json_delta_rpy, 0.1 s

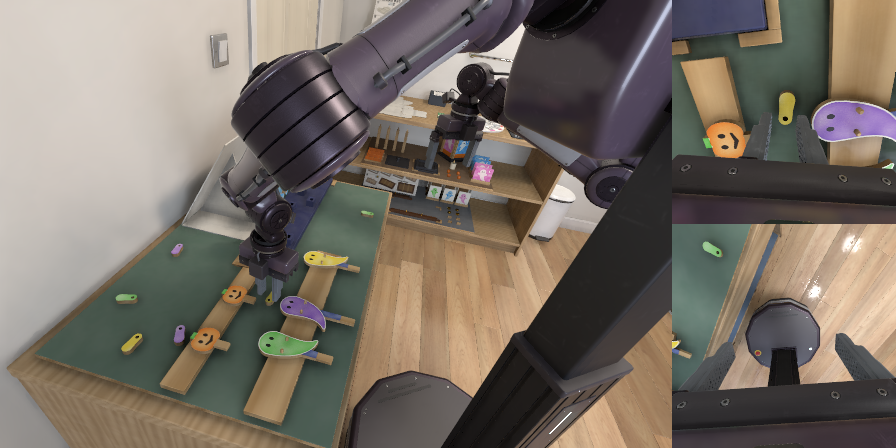R 374 -36 1039, 0 0 -100, 0 -100 0, 110. L 216 464 836, 0 0 -100, -69 -72 0, 26. Base. Camera -296 553 1383, 75 -33 -57, -33 -94 11

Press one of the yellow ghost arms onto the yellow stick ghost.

{"left": {"position": {"x": -0.2, "y": -0.3, "z": -4.2}, "rotation": {"roll": 0.1, "pitch": 0.3, "yaw": 0.0}}}
